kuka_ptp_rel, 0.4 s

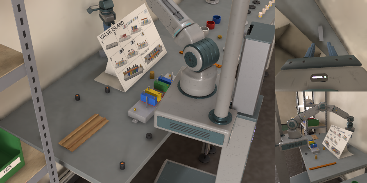R joints 26 57 -3 63 3 60 -76, 644 -310 137, 0 0 -100, 73 -69 0, 42. Torso joints 601. Base. Camera -226 1277 1148, 32 -72 -62, -92 -40 0

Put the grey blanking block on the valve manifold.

PTP_REL {A1 0.19, A2 5.09, A3 0.39, A4 -0.27, A5 -0.13, A6 -4.82, A7 0.10}
